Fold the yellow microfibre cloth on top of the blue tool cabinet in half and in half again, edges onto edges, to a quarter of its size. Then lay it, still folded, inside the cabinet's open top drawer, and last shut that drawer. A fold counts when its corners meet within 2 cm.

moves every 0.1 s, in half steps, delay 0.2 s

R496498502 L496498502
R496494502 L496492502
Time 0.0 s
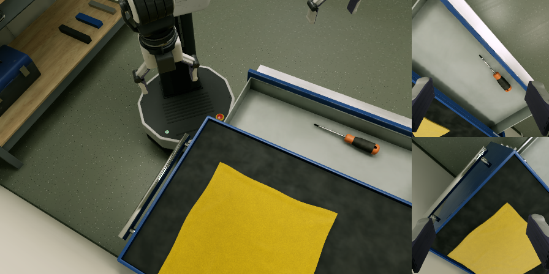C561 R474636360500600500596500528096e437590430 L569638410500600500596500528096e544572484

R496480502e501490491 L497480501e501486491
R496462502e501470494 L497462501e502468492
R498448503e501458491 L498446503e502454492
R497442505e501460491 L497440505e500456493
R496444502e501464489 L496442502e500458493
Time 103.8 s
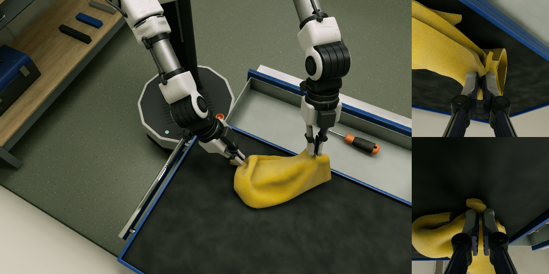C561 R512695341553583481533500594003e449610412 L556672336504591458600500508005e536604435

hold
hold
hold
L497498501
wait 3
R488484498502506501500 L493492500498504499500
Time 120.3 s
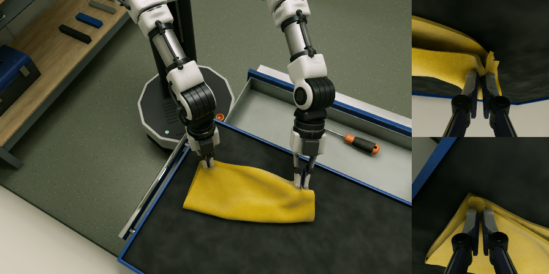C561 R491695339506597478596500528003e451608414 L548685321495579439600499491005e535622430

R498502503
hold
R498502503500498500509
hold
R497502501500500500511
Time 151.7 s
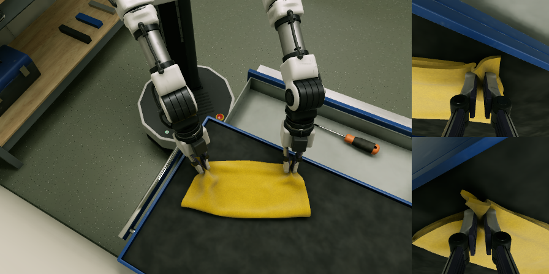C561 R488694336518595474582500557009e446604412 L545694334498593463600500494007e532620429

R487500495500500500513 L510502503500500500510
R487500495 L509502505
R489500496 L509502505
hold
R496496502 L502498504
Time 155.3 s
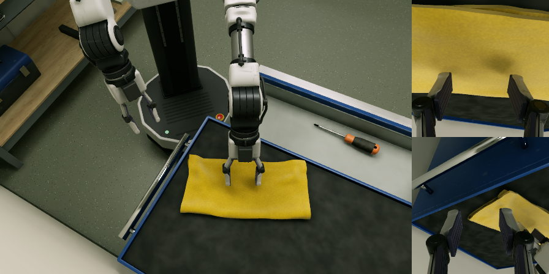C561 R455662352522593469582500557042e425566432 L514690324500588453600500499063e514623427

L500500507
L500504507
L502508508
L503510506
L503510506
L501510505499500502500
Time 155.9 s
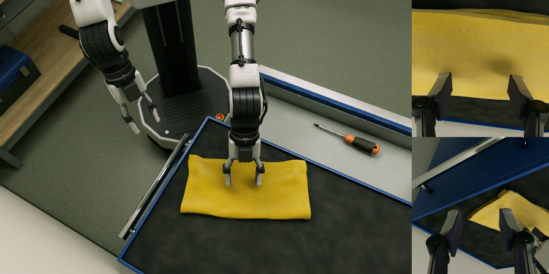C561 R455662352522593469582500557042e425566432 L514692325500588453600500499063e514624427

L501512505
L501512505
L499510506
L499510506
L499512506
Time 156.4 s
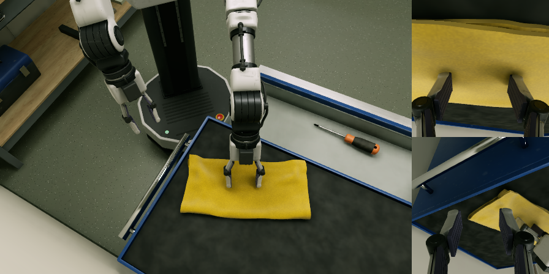C561 R455662352522592469582500557042e425566432 L514695325499588453600500498063e514626427

L501514505
L501498505
L501498505500500500497
L500500504500500500496
L499500506500500500490
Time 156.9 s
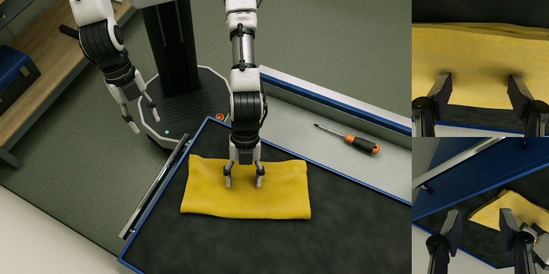C561 R455662352522592469582500557042e425566431 L514695325499588453600500499063e514627427

L499500506500500500505
L500502507500500500508
L501504505502500501495
L501500505
hold
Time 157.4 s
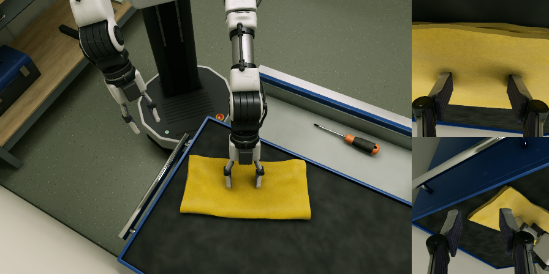C561 R455662352522592469582500557042e425566431 L514695325499588453600500499059e514626427

hold
L499502506500500500490
L499502506500500500490
L499504506500500500493
hold
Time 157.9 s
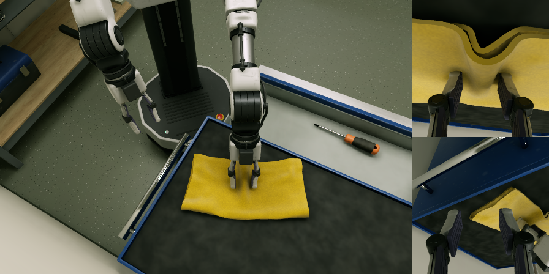C561 R455662352522592469582500557042e425566431 L514695325499588453600500499039e514626427

hold
hold
L501504505502502501490
L501504505502502501490
L501504505500500500494
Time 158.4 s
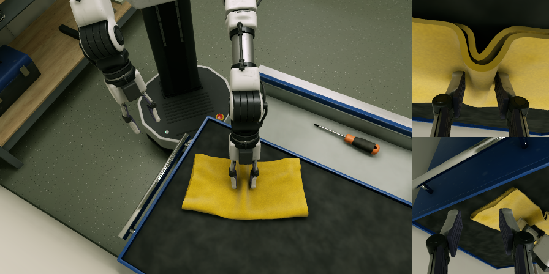C561 R455662352522592469582500557042e425566431 L514695325499588453600500499031e514626427

hold
hold
hold
L499506506502500501490
L499506506502500501490
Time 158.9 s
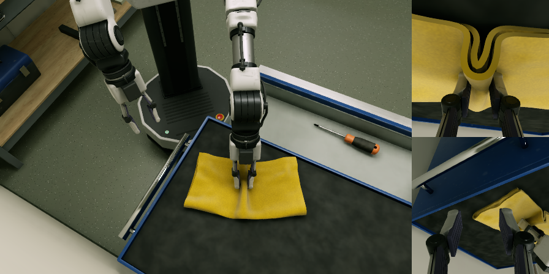C561 R455662352522592469582500557042e425566431 L514695325499588453600500498021e514626427

L500506507500500500493
L500506507500500500493
L499506506500500500495
L500506504502500501495
L501506505502500501495
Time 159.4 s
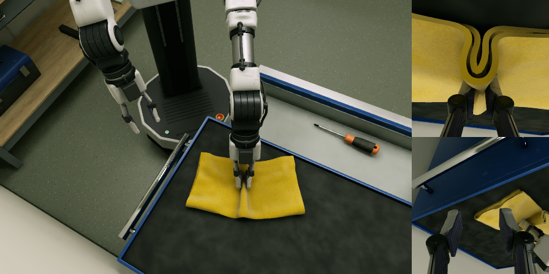C561 R455662352522592469582500557042e425566431 L514695325499588452600500498010e514625427

hold
hold
L500484507
L500462507
L500434504
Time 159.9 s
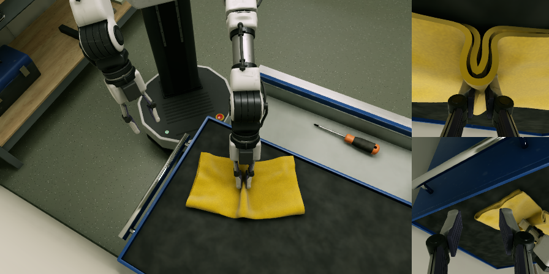C561 R455662352522592469582500557042e425566431 L514695325499588453600500498010e514626427

L499414506
L499404511
L497406514497500501500
L493416517491502508500
L489426519483504518500
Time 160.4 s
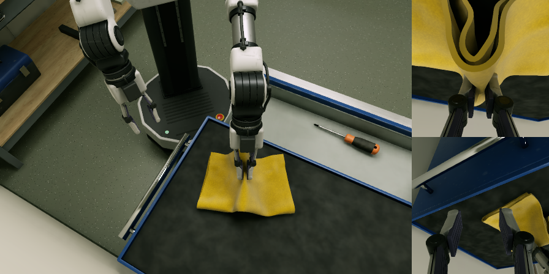C561 R455662352522592469582500557042e425566432 L514677325499588453600500499010e513616429

L488430525479504525500
L486434529477502524500
L490446526482502520500
L494462519488502514500
L497480510
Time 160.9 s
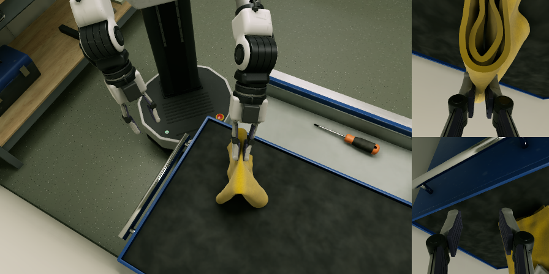C561 R455662352522593469582500557042e425566431 L511660330486578440599514496010e512594437

L500492504498500503500
hold
hold
hold
hold
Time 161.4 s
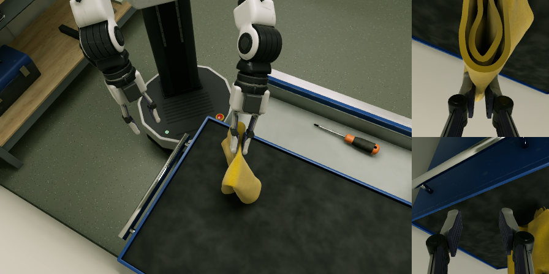C561 R455662352522593469582500557042e425566431 L510656331482575437598519494010e512589440

hold
L502500504
hold
hold
hold
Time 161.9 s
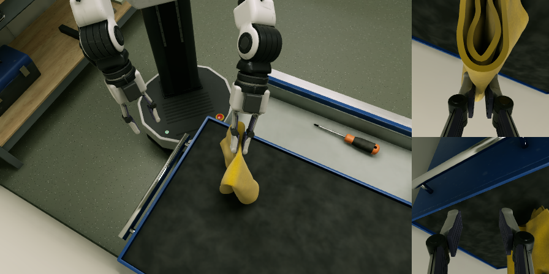C561 R455662352522593469582500557042e425566431 L510656331482575437598519494010e512589440

hold
hold
L500498504
hold
hold
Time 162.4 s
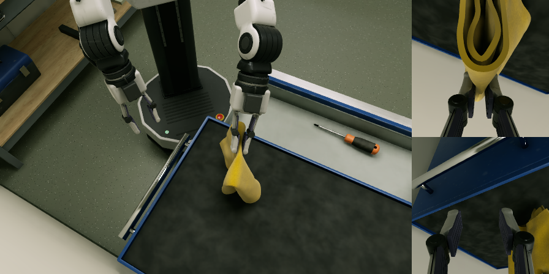C561 R455662352522593469582500557042e425566431 L510656331482575437598519494010e512589440

hold
hold
hold
hold
L493494496501496503500
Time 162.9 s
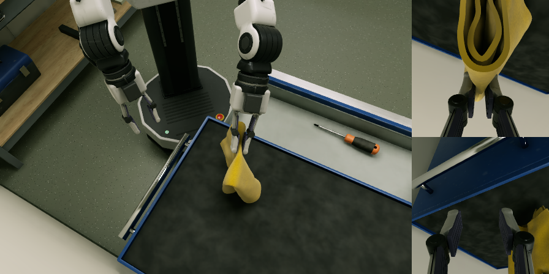C561 R455662352522593469582500557042e425566431 L510656331482575437598519494010e512589440

L485490487504494505500
L475488474506490506500
L470490469508488507500
L465496464508486507500
L467500465508486507500
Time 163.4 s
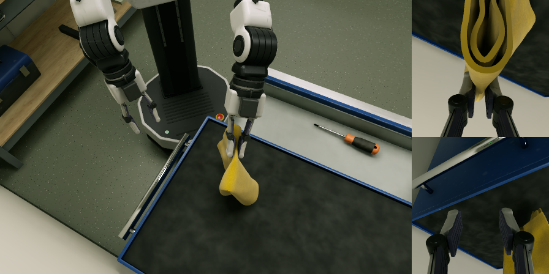C561 R455662352522592469582500557042e425566432 L507655327483577439598522500010e511592438

L474502473505488507500
L484502484503490506500
L493502496
hold
L500498507
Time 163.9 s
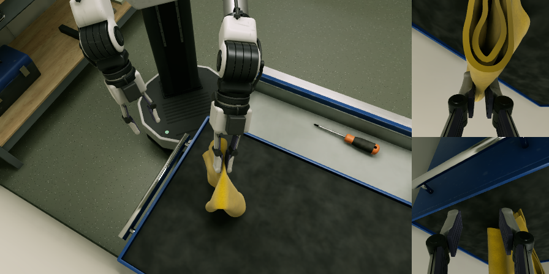C561 R455662352522593469582500557042e425566432 L501655319485580442596526511010e510608431

hold
hold
hold
hold
hold
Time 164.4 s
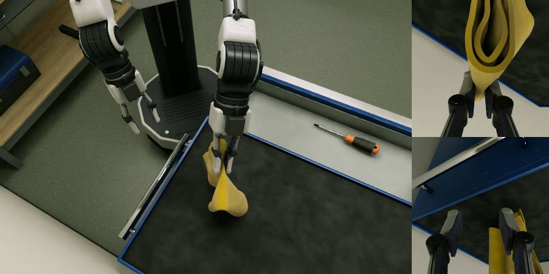C561 R455662352522592469582500557042e425566432 L500656319485580442596526511010e510610431

hold
L513510510499500502500
L528526511500500504500
L544542511499500509500
L553548512499500511500
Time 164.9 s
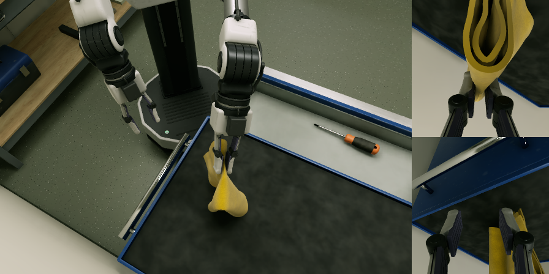C561 R455662352522592469582500557042e425566432 L502657319484580442596527511010e511609431

L559552513499500511500
L561552514499498511500
L561548514499498513500
L561546514499500513500
L564546513498500512500
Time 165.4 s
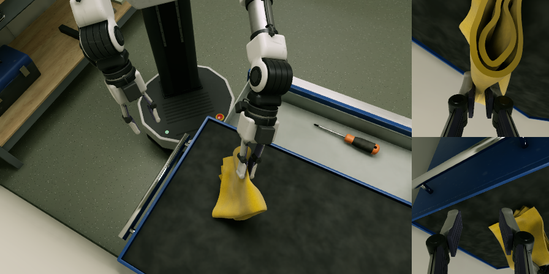C561 R455662352522593469582500557042e425566431 L515670321478577441593535511010e519609431

L565546512498500512500
L563544511499500511500
L565544512499500509500
L564544513498500508500
L566542513498500508500
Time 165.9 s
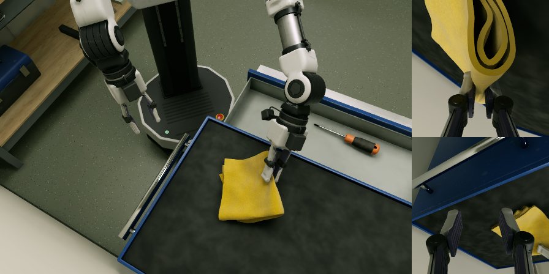C561 R455662352522592469582500557042e425566432 L531681323469574440589545510010e532615430

L568536514499500506500
L569528512
L556518511499498502500
L538510510
L518500508
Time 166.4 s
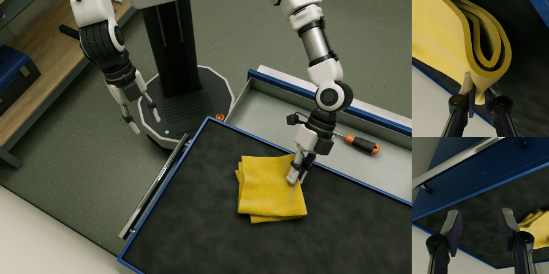C561 R455662352522592469582500557042e425566432 L548691325466572440586549510009e543627431

hold
hold
hold
L496498507
hold
hold
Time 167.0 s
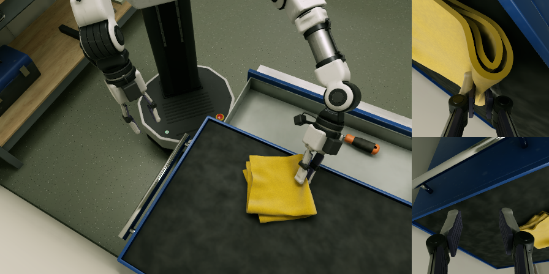C561 R455662352522593469582500557042e425566432 L552692325466572439586549511009e546631431

hold
L488484505502502497500
L477468503502502492500
L464450502504502489500
L457442503505502487500
L455436502506502485500
